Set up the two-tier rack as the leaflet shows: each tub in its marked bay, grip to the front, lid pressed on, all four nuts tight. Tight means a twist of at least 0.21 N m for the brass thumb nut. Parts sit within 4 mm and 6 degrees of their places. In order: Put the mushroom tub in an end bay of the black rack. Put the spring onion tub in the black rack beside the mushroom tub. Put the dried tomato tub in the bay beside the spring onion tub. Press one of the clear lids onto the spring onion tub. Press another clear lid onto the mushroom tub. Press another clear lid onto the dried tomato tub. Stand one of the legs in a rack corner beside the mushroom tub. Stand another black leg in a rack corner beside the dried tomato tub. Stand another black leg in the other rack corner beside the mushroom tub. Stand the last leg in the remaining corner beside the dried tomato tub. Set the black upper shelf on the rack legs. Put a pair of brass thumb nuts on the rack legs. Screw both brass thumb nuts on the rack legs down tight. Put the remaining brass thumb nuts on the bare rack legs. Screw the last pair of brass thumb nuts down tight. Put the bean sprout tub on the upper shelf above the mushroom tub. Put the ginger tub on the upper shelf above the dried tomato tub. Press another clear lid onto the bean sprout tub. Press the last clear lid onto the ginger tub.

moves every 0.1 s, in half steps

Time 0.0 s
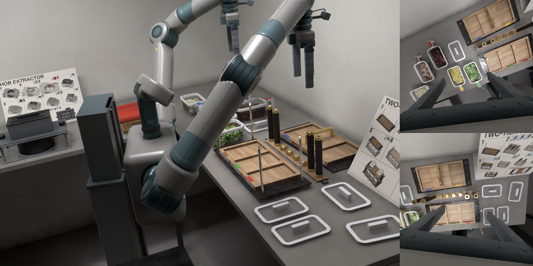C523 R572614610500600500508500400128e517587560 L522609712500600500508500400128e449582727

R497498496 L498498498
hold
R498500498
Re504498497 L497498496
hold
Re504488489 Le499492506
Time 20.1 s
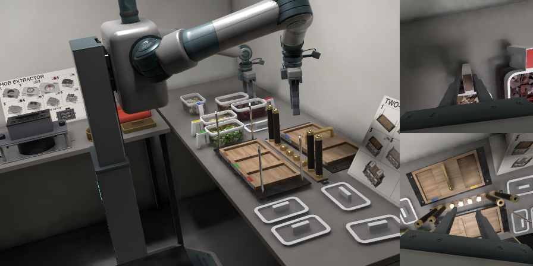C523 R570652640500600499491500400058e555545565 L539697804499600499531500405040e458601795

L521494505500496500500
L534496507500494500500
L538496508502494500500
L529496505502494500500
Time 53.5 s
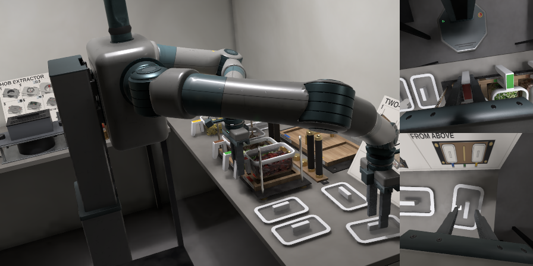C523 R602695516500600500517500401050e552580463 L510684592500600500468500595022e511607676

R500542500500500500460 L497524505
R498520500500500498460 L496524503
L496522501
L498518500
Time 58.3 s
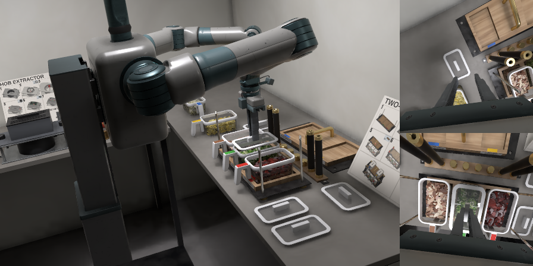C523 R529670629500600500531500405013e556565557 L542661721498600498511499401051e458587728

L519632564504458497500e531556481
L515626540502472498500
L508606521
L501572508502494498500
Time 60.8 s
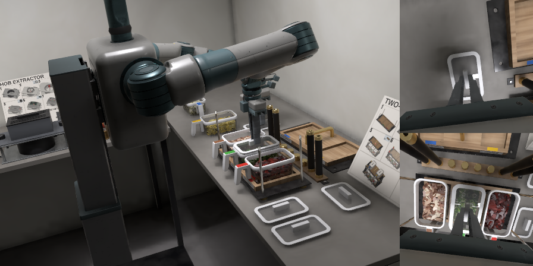C523 R530674628500600500531500405013e556568557 L546697730500600500532500405013e465603722

R498518498 L497502496500500500485
R497516496
L498502498
hold
R497504496
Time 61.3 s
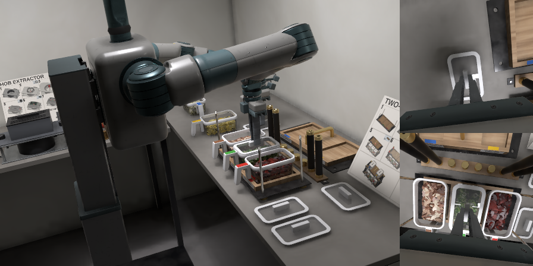C523 R530675628500600500532500405013e556569557 L546697729500600500532500405013e465603722

R497496496
R497490496
R498484498
R500484498
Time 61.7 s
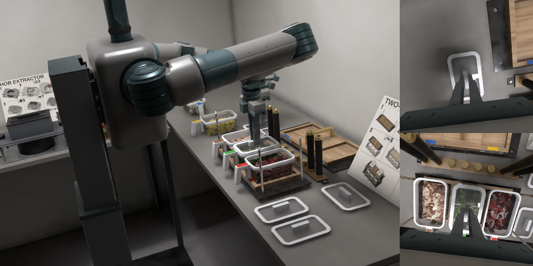C523 R529674628500600500532500405013e556568557 L546697729500600500532500405013e465603722

hold
hold
hold
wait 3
R498504498e499504504 L497476496
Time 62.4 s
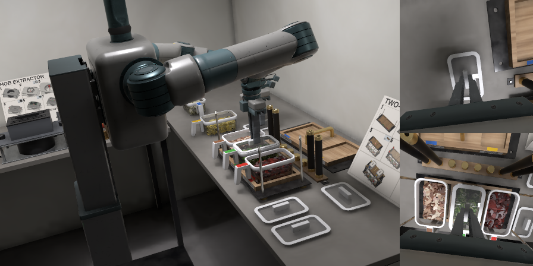C523 R530673628500600500531500405013e556568557 L546697729500600500532500405013e465603722

R498510498500498500537e499504504 L497448494
R498510498 L497404492
L494370489
L492348479e483434519
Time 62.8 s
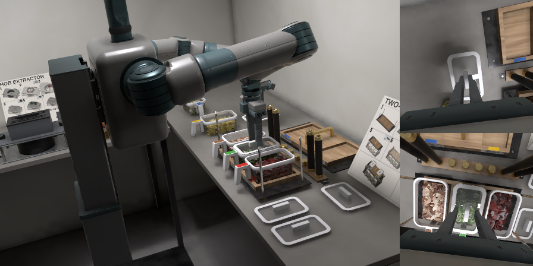C523 R529675629500600500532500405050e556568558 L545682729500600500532500405013e462597725

L489340467e484430517
L486346450e488430514
R500494498 L479354435
R500476498 L472368415
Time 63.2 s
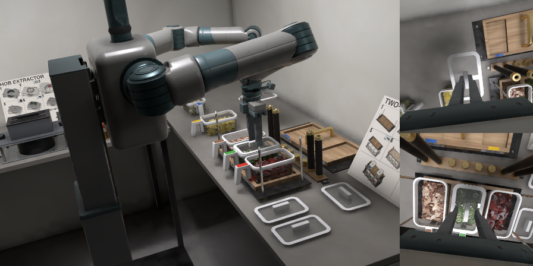C523 R530675628500600500532500405050e556568558 L543657720500600501532500405013e458586728

R501450494 L465378400
R505428471 L461394383
R511420442 L455410372
R521436403e523446407 L451430362e512472498
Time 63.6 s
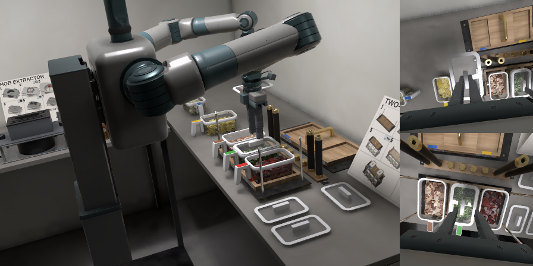C523 R531663623500600500532500405050e557561552 L536639702501600501532501405013e456579729

R526458372e529458380 L450446354e519476495
R530482351e528472364 L449462348e531482489
R529494345e523486358 L448478344e544490485
R527502346e517492355 L447504349
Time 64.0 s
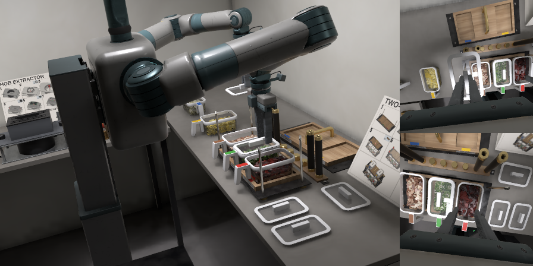C523 R536660599500600501532501405050e562554530 L528634677500600501532501405013e460575728

R526504348e509496355 L449534362
R523506346e500500350 L458576389
R523506346e491502343 L468612418
R527510346e480508341 L480636451
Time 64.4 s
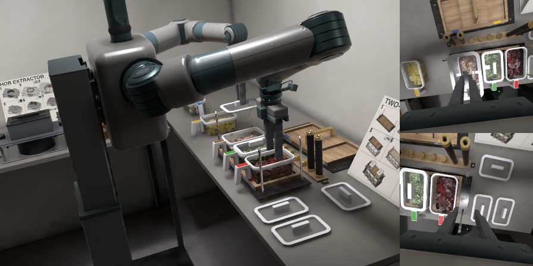C523 R540661573500600501532501405050e562554504 L521647659500600501532501405013e467580724

R529516345e471518335 L489640471
R528522348e461544326 L491622485
R524526352e450558332 L492596491
R521542355e441576335 L495556495
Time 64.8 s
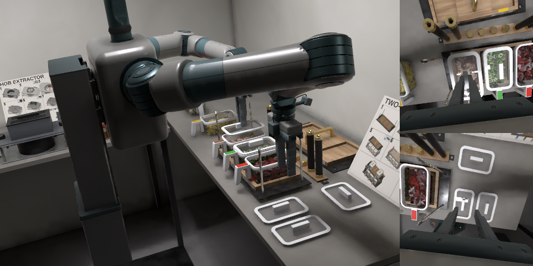C523 R545665547500600501532501405050e556560474 L520667657499600500532500405013e468592723

R520558361e433578353 L497526496
R518578377e436590379
R518594398
R511592433
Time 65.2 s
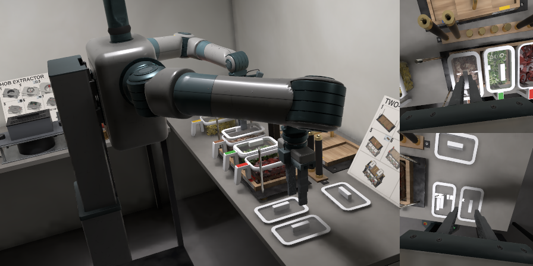C523 R549678527499600500532501405050e544574451 L520669656500600500532500405013e468594723

R504580463
R500550486
hold
hold
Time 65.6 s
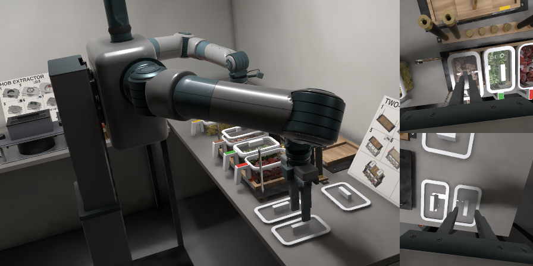C523 R549687524500600500532500405050e543580449 L520669656500600500532500405013e468594722

hold
hold
hold
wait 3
R499498504 L496500503
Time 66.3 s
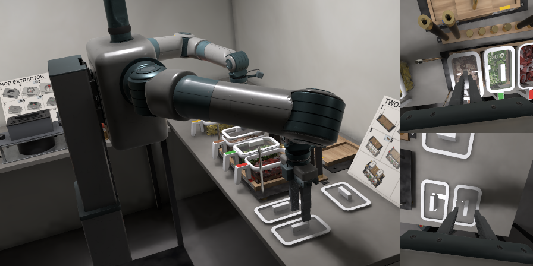C523 R549687524500600500532500405050e543580449 L520669656500600500532500405013e468594722

L497500505
hold
hold
hold
hold
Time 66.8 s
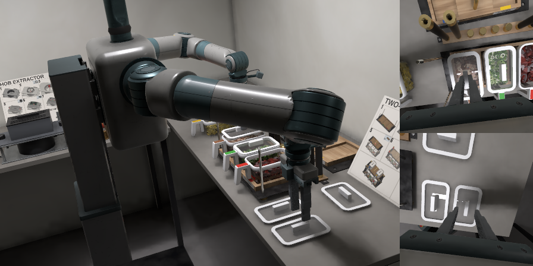C523 R549687525500600500532500405050e543580450 L520670657500600500532500405013e468594723

R496522501 L498504500
R494546501 L498508500
R492564501 L500516500
R494564501502502498460e501552508 L500518500
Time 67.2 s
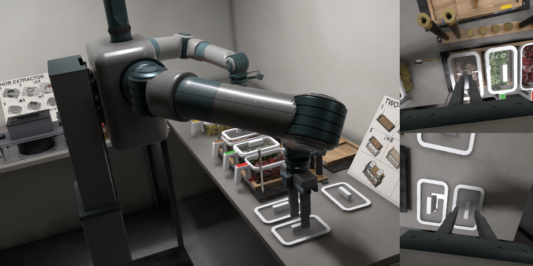C523 R549695525500600500532500405045e544583451 L520672657499600500532500405013e468595723

R496544499502502498460e496542501 L500522500
R496522499502500500471e495524497 L498522498
R498508498500500500500e500510502 L498520498
L498518498
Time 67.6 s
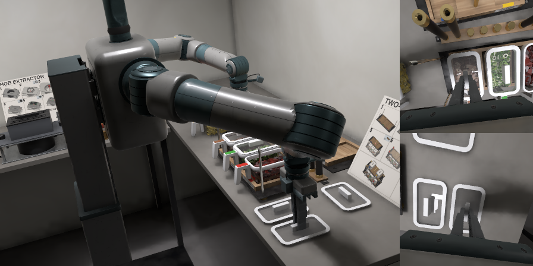C523 R549698525500600500532500405013e544588451 L520674657500600500532500405013e468596722

L498518498
hold
L498508498
L498500498
L498492498
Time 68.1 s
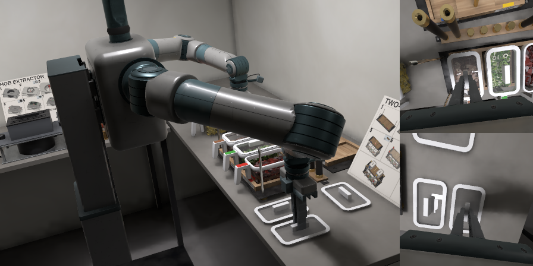C523 R548698525500600500532500405013e544588451 L520674657500600500532500405013e468596722

L498488498
hold
hold
hold
